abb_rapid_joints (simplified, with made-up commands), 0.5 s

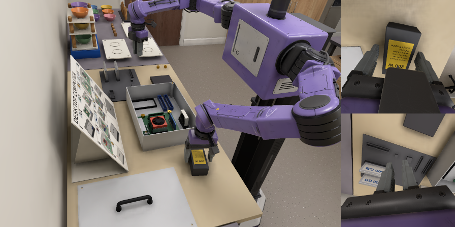R joints 75 81 102 105 -59 -107 29, 460 -420 171, 0 0 -100, -47 88 0, 20. L joints 103 54 47 127 -86 -70 -9, 362 203 39, 0 0 -100, -98 21 0, 80. Torso joints 788. Base. Camera 702 753 740, -28 -73 -62, -95 30 8
T_ROB_R: MoveAbsJ [75.5,81.4,102.0,105.5,-58.8,-106.7,29.5], v10, fine, tool0;
T_ROB_R: g_MoveTo 19.7;
T_ROB_L: MoveAbsJ [102.7,54.3,46.5,127.0,-85.7,-69.6,-9.0], v10, fine, tool0;
T_ROB_L: g_MoveTo 79.7;
Set_torso [788.0];
Set_base [0.0,0.0,0.0];

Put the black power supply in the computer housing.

T_ROB_R: MoveAbsJ [72.1,81.3,105.6,105.4,-59.0,-107.3,29.7], v30, fine, tool0;
T_ROB_L: MoveAbsJ [100.9,53.5,46.4,126.2,-88.0,-68.7,-8.3], v30, fine, tool0;
